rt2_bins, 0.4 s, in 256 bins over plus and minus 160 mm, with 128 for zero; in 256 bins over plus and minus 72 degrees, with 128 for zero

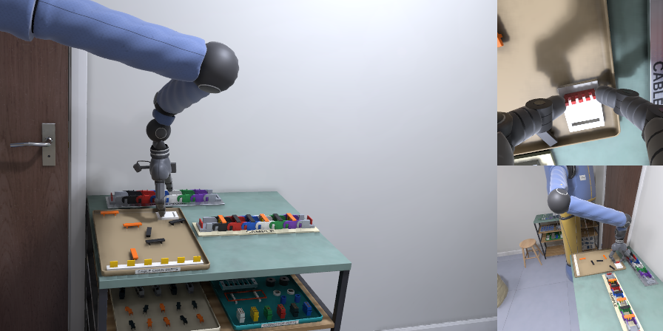R 703 -298 41, 9 -5 -99, 82 58 5, 80, tips 0 -27 176, 15 26 179, -15 126 156. Base. Camera -618 -1372 717, 83 48 -29, 52 -85 10

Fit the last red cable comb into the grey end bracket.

0 128 127 146 128 128 128 146 128 128 128 128 128 128 128 128 128 128 128 128
